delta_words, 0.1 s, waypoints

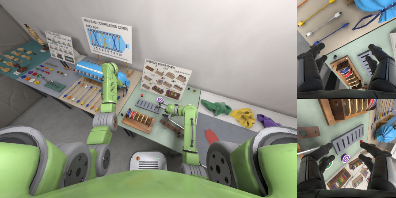R 106 704 352, -54 73 42, -60 -68 42, 68, tips 18 -42 147, 18 42 146, -18 42 147, -18 -41 146. L -243 654 483, -5 100 7, 80 0 60, 110, tips 18 63 147, 18 -63 147, -18 -62 147, -18 63 147. Base. Head 0 57. Camera 823, 0 84 54, 100 0 0

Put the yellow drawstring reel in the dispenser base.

R right 41 up 1 away 4 tipnear 5 cw 17 tipleft 10 close 1t500501500i500500500m500500500r500500500 L right 0 ccw 1 tipright 1 close 1i500500500m500500500r500500500 B500500500 E499500
